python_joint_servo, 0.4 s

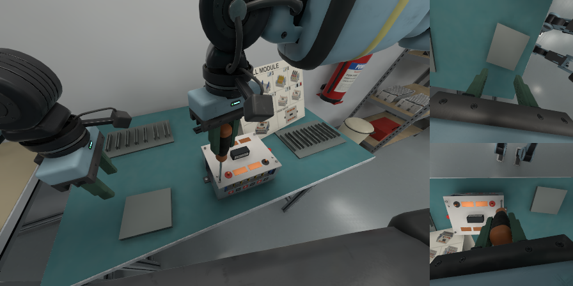R joints 146 25 -95 110 -59 87 59, 385 -59 255, -4 1 -100, -42 91 3, 29. L joints 123 50 -79 128 105 -100 2, 372 195 193, -1 0 -100, -98 -21 1, 52. Torso joints 421. Base. Head -9 47. Camera 185 -12 478, 67 -10 -73, -15 -99 0
right.servo_j([2.540, 0.434, -1.664, 1.924, -1.034, 1.526, 1.022])
right.gripper.move(0.029)
left.servo_j([2.148, 0.867, -1.386, 2.241, 1.832, -1.744, 0.043])
left.gripper.move(0.052)
torso.move(0.421)
base.move(0.000, 0.000, 0.000)
head.move(-0.151, 0.820)

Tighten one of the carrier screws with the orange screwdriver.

right.servo_j([2.436, 0.428, -1.537, 1.916, -1.103, 1.640, 0.148])
right.gripper.move(0.000)
left.servo_j([2.153, 0.867, -1.382, 2.241, 1.837, -1.747, 0.044])
torso.move(0.419)
